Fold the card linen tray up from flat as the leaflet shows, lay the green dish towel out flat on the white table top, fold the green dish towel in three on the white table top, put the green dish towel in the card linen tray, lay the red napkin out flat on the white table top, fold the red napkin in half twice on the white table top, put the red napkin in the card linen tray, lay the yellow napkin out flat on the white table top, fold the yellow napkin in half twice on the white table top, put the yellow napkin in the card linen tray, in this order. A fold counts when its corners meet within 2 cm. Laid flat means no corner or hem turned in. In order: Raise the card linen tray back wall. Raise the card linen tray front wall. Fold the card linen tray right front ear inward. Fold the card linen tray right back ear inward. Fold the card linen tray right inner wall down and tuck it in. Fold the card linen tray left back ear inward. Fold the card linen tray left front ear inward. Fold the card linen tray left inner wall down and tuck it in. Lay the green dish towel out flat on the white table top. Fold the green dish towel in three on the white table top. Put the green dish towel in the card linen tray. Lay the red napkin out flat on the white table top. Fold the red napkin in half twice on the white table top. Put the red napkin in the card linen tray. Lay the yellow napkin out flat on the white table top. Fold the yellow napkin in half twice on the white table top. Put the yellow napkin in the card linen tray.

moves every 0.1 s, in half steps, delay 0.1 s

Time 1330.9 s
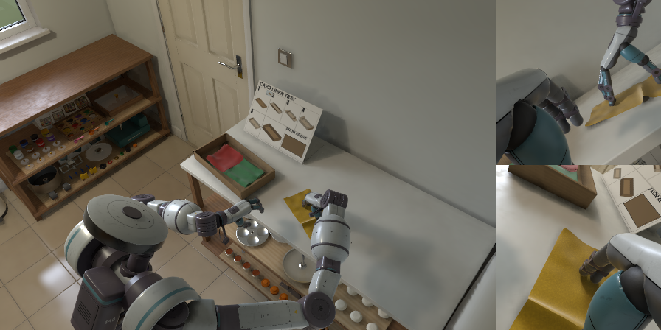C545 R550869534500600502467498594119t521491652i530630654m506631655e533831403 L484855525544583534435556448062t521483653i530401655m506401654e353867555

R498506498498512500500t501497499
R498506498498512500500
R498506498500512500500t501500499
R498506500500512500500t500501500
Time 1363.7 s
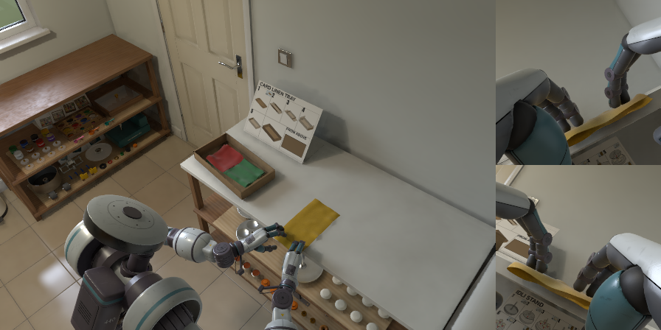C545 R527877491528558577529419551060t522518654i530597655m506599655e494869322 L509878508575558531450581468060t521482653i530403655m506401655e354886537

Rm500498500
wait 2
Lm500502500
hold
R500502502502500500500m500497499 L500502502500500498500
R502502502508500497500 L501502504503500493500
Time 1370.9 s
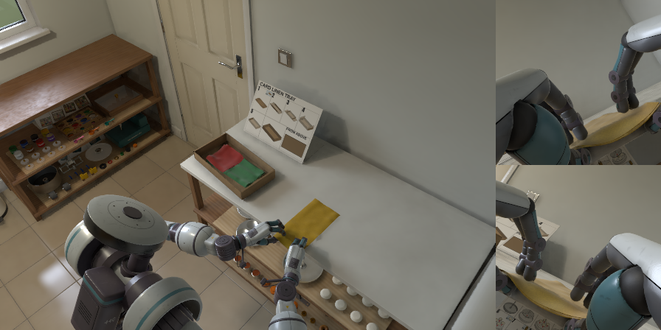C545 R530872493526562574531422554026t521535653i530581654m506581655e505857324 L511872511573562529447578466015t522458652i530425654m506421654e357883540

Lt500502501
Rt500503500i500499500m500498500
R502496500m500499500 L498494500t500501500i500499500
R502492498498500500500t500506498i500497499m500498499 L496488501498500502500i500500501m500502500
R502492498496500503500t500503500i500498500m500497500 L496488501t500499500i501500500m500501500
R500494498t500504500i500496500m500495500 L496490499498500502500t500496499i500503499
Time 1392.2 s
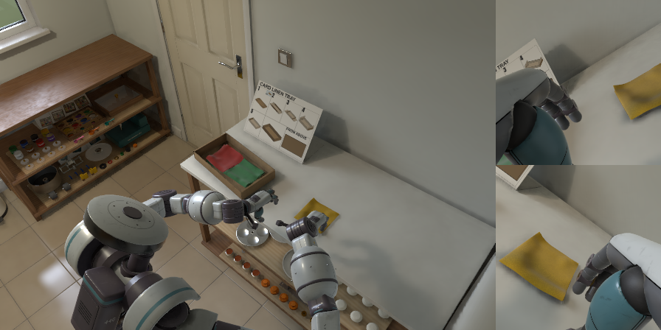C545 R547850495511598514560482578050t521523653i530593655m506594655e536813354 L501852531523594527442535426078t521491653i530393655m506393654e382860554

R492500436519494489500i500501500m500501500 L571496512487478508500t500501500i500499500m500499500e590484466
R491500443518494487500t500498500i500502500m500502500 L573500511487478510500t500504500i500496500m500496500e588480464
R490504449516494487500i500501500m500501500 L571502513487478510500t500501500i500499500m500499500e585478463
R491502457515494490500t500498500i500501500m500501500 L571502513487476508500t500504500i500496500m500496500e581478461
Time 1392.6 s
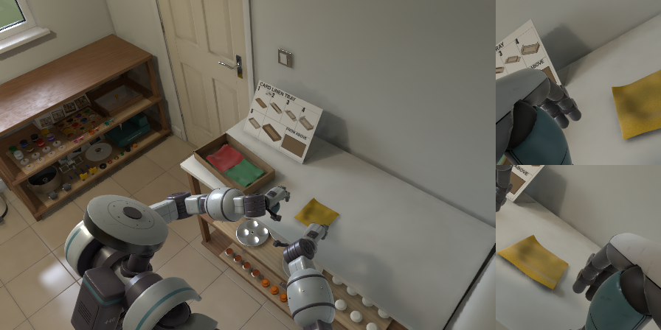C545 R545849483519594527555467577054t521521653i530595655m506595655e529811334 L515852534512597520452523415084t521494653i530390655m506390654e400857547

R493502465515496492500 L568502510489476506500t500501500i500499500m500499500e577476460
R495502470513496494500i500501500m500501500 L566504508490476503500t500504500i500496500m500496500
R496506474509498495500 L562504511492476501500t500501500i500499500m500499500
R496506476507498495500t500499500i500502500m500502500 L560510509492476501500t500504500i500496500m500496500
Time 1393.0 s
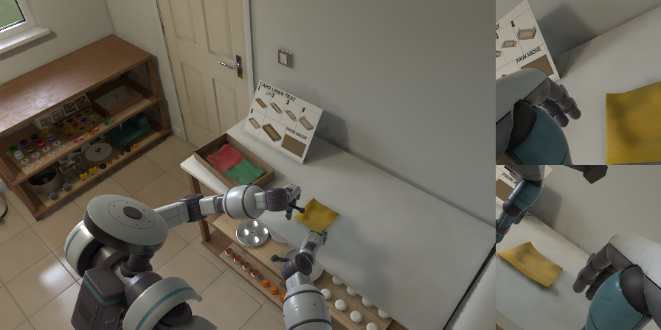C545 R544850476524590536550457575056t521520653i530596655m506596655e523808322 L529853535505599512467513406089t521496653i530387655m506387654e417852538

R495508481508498497500m500501500 L558512507494478501500t500501500i500499500m500499500
R497510482506498497500t500498500m500501500 L554514506494480501500t500504500i500496500m500496500
R498510484506498497500 L550514507494480499500t500501500i500499500m500499500e546476467
R498510486506498497500i500501500m500501500 L545516505494482499500t500505500i500496500m500496500e539466478
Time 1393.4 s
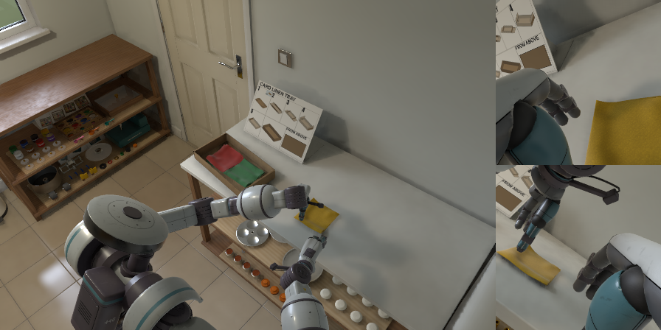C545 R544851472526588541548452573058t521519653i530597655m506598655e520807316 L540855536501600506482507402095t521500653i530384655m505384655e429847529

R498510488506498497500 L543516506496482499500t500501500i500499500m500499500e534458485
R499508492506498497500m500501500 L539516506496484501500t500504500i500496500m500496500e533454489
R497510494504498497500t501499500i500501500m500501500 L537514504496484501500t500501500i500499500m500499500e531454489
R497510496504498497500 L537514504494486499500t500505500i500496500m500496500e530454487
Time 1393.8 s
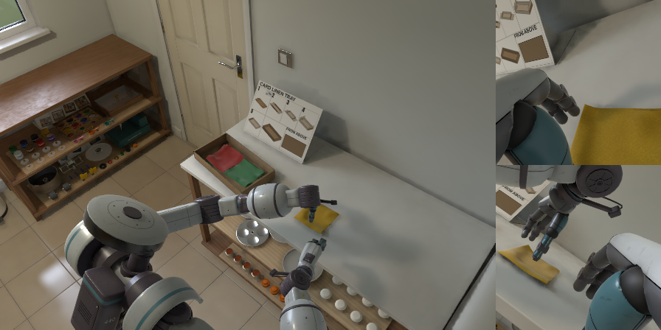C545 R543853470527585544546448572060t521518653i530598655m506598655e518806313 L549859537500600503494503400102t521503653i530380655m505381655e437839525

R500510498504500497500 L535512503496488499500t500505500i500496500m500496500e528456484
R500506498504500497500 L521508503498492498500e517472489
Le506492497
hold
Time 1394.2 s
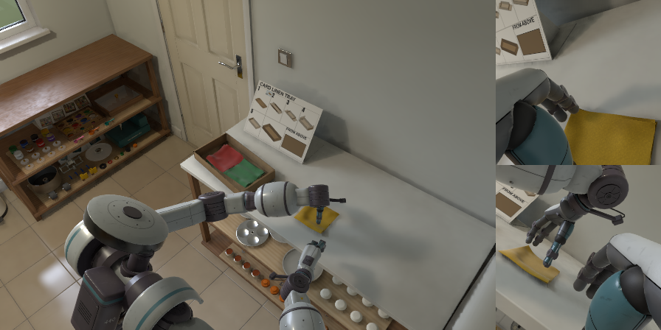C545 R543854470529584546544445571061t522517653i530599655m506599655e517806312 L555861538500600500502500400112t521508653i530376655m505377655e442830522

R500500500 L498500502500500500500
hold
hold
L500504498
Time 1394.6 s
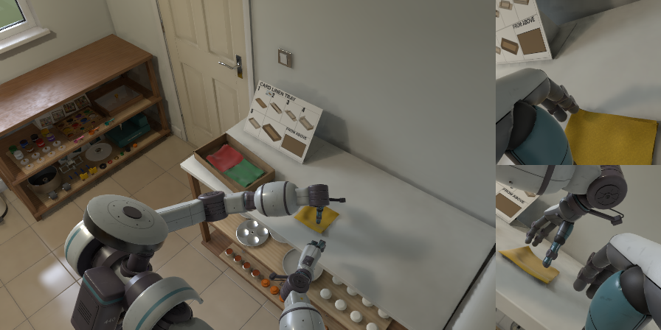C545 R543854470529584547544445571061t522517653i530599655m506599655e517806312 L554861538500600500502500400112t521509653i530376655m505377655e442830522

L500508498e497494507
L502512498e498490510
L502512500e498490510
L500516498e497496507
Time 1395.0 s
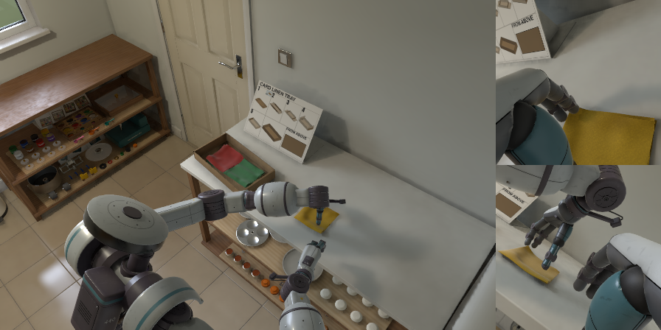C545 R543855470529584546544445571061t522517653i530599655m506599655e517806312 L554863537500600500502500400112t521509653i530376655m505377655e442830523

L500516498e495496507
L500516498e497496507
L500514498e497496507
L500512498e497492507
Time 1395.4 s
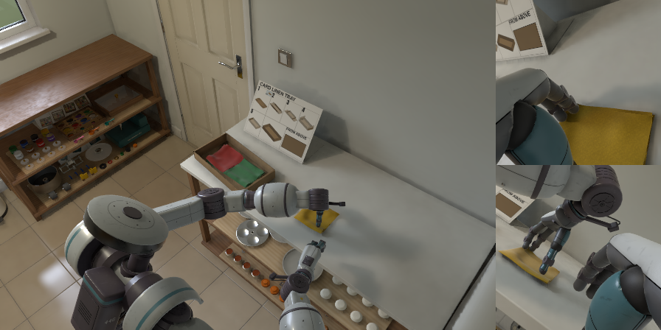C545 R543855470529584546544445571061t522517653i530599655m506599655e517806312 L554866537500600500502500400112t521509653i530376655m505377655e442829525

L500510498e497492507
hold
hold
hold
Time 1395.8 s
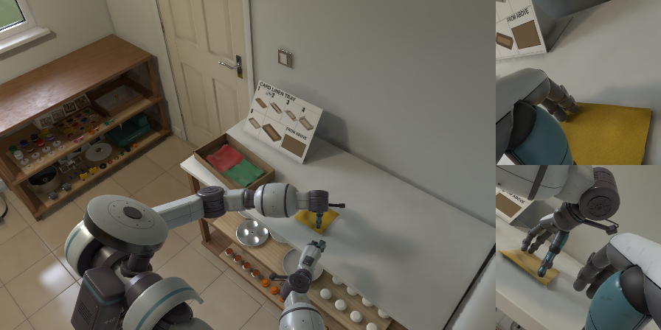C545 R543855470529584546544445571061t522517653i530599655m506599655e517806312 L554868537500600500502500400112t521509653i530376655m505377655e441827526

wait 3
L500504502
L500506502
L500508500
Lm501499500
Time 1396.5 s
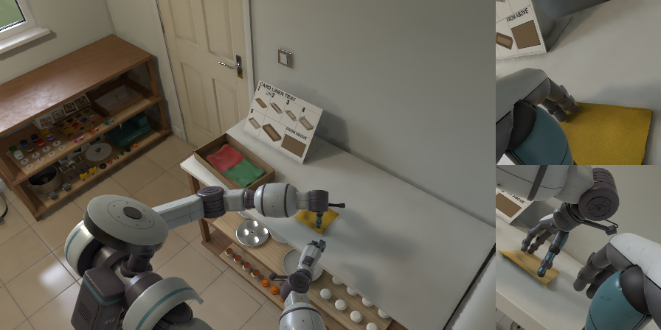C545 R543854470529584546544445571061t522517653i530599655m506599655e517806311 L554868537500600500502500400112t521509653i530376655m505377655e441828526

Li499500500
L500504500t501499501
hold
Lm500499500
Li500501500
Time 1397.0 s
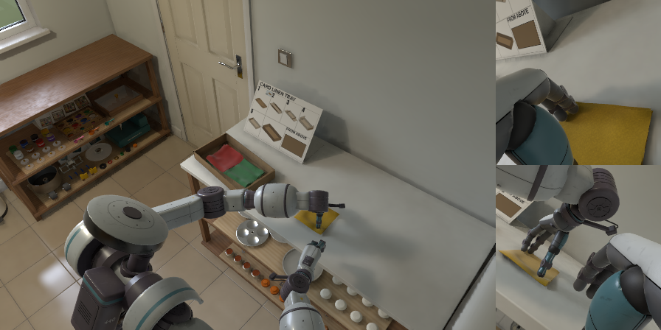C545 R543854470529584546544445571061t522517653i530599655m506599655e517806312 L554868537500600500502500400112t521508653i530376655m506376654e441828526

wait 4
Lt500500499
L500506500500502500500
L500506500500506500500
L500504500500508500500
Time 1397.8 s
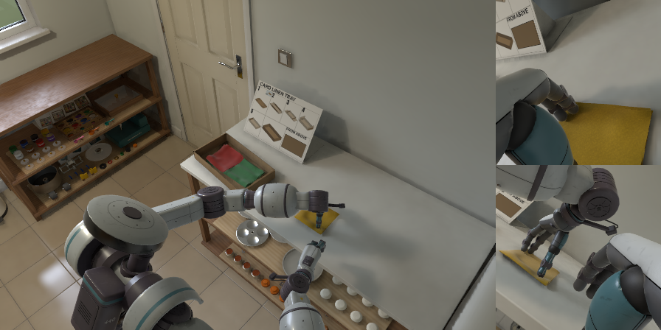C545 R543854470529584547544445571061t522517653i530599655m506599655e517806312 L554868537500600500502500400112t522508653i530376655m506376654e441828526

L500504500500508500500
L500504500500510500500
L500504500498512500500
L498506498498514500500t499499501
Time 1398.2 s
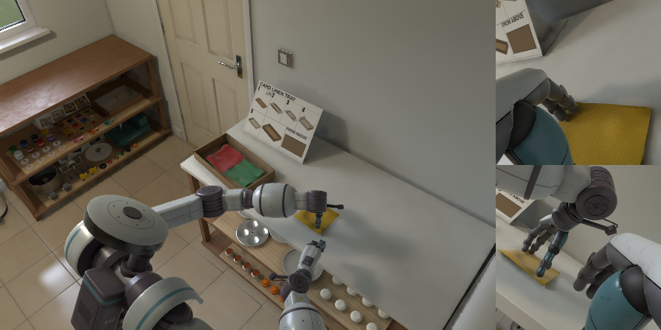C545 R543854470529584547544445571061t522517653i530599655m506599655e517806312 L554868537500600501496501400112t522508653i530376655m506376654e440828527

L498504498500514500500
L498504498500514500500i501501500
L496506499500514500500
L496506499500514500500
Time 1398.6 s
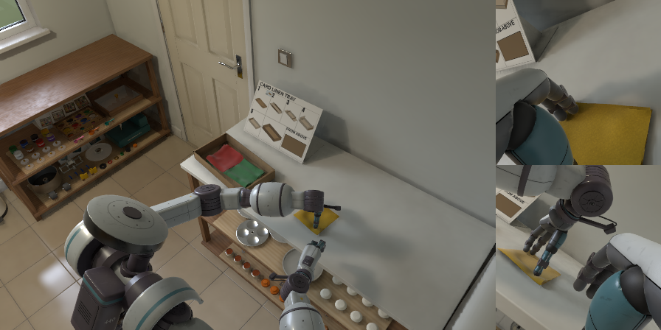C545 R543854470529584547544445571061t522517653i530599655m506599655e517806311 L554868537500600500487500401112t522508653i530376655m506375654e437829530

L494506499500514500500t499499500m500501500
L494504499500514500500
L494506499500514500500
L493506497500514500500
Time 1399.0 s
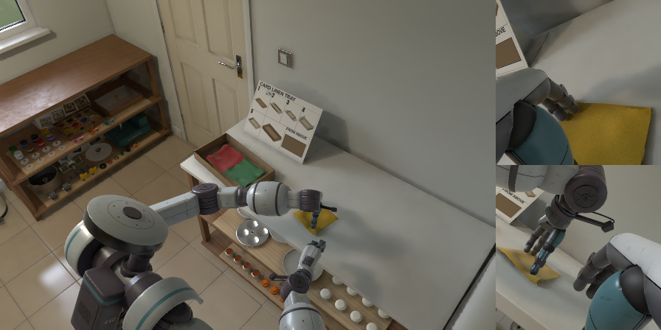C545 R543854470529584547544445571061t522517653i530599655m506599655e517806311 L553868537500600500478500403112t522508653i530376654m506376654e434830533

L492506499500514500500
L491506497500514500500i499500500
L492504499500514500500t498499500
L491504497500514500500
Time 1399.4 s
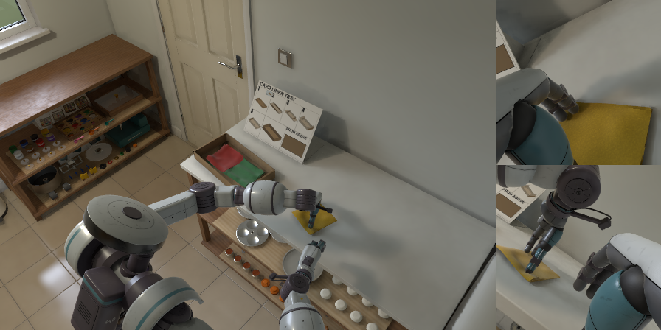C545 R543854470529584547544445571061t522517653i530599655m506599655e517806311 L551868536500600500468500405112t522508653i530376654m506376654e431832536

L492506499500514500500
L491506497500514500500
L492504499500514500500
L491504497500514500500i500501501
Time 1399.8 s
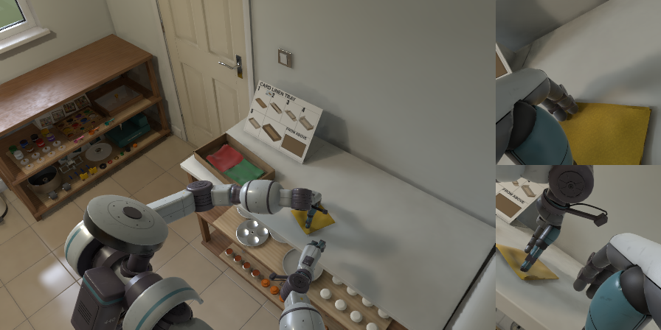C545 R543854470529584547544445571061t522517653i530599655m506599655e517806311 L550868536500600500460500409112t521508653i529376654m506376654e428833539

L490506498500514500500
L490506498500514500500i501501501
L490506498500514500500
L490506498500514500500
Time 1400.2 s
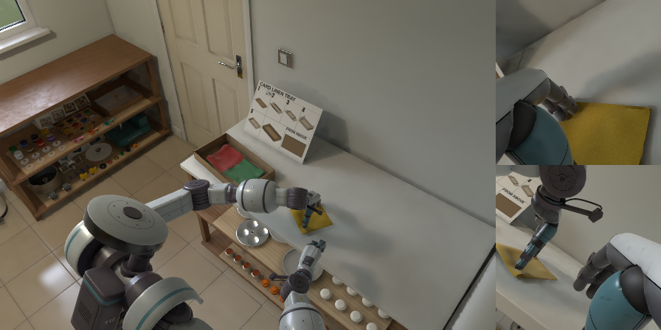C545 R543854470529584547544445571061t522517653i530599655m506599655e517806311 L548868536500600500451500413112t521508653i530375655m506376654e424834542

L490506498500514500500t499500500
L490506498500514500500t500500501
L490506498500514500500i500502500
L490506498500514500500
